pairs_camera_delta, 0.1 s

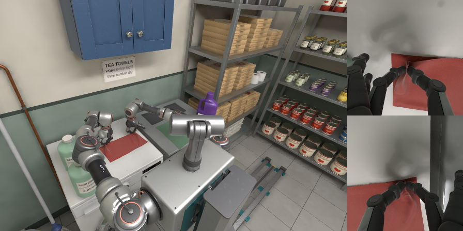R -320 127 1381, -12 72 69, 77 -37 52, 0, tips 0 -9 145, 23 97 134, 0 8 148, -23 96 134. L -473 192 1225, -26 77 58, 74 -23 63, 0, tips 0 12 145, 23 -78 145, 0 -5 148, -23 -77 145. Base. Camera 932, 8 -82 -56

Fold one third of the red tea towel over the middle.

R: position x=+1 y=-1 z=-1 rotation rx=+0.0 ry=+0.2 rz=-0.1 thumb thumb_x=+0 thumb_y=+15 thumb_z=-7 index index_x=+0 index_y=-6 index_z=+5 middle middle_x=+0 middle_y=-25 middle_z=-13 ring ring_x=+0 ring_y=-7 ring_z=+5 | L: position x=+0 y=+0 z=+1 thumb thumb_x=+0 thumb_y=-14 thumb_z=-6 index index_x=+0 index_y=+0 index_z=+0 middle middle_x=+0 middle_y=+23 middle_z=-13 ring ring_x=+0 ring_y=+0 ring_z=+0 | base forward=+0 left=+0 turn_left=+0.0
